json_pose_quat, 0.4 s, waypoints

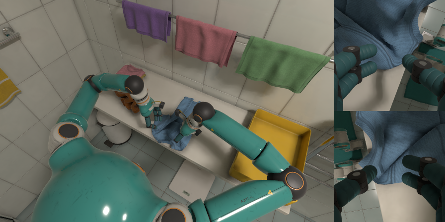R 401 -49 945, -1 33 -94, 100 -8 -4, 29, tips 0 -23 145, 12 23 146, -12 22 147. L 394 81 943, 9 -29 -95, -94 -34 1, 29, tips 0 24 145, 12 -22 147, -12 -22 147. Base. Camera 35 -258 1667, 48 37 -79, 58 -81 -2
{"right": {"position": [0.401, -0.049, 0.945], "rotation": [0.127, -0.728, -0.665, -0.109], "gripper": 0.029, "thumb": [0.000, -0.023, 0.145], "index": [0.012, 0.023, 0.146], "middle": [-0.012, 0.022, 0.147]}, "left": {"position": [0.394, 0.081, 0.943], "rotation": [0.093, 0.808, -0.568, 0.124], "gripper": 0.029, "thumb": [0.000, 0.024, 0.145], "index": [0.012, -0.022, 0.147], "middle": [-0.012, -0.022, 0.147]}, "base": [0.000, 0.000, 0.000]}

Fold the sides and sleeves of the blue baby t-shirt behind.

{"right": {"position": [0.455, -0.032, 0.939], "rotation": [0.124, -0.685, -0.715, -0.064], "gripper": 0.023, "thumb": [0.000, -0.020, 0.146], "index": [0.012, 0.021, 0.146], "middle": [-0.012, 0.020, 0.147]}, "left": {"position": [0.451, 0.102, 0.931], "rotation": [0.064, 0.842, -0.528, 0.090], "gripper": 0.025, "thumb": [0.000, 0.021, 0.145], "index": [0.012, -0.021, 0.146], "middle": [-0.012, -0.021, 0.146]}}
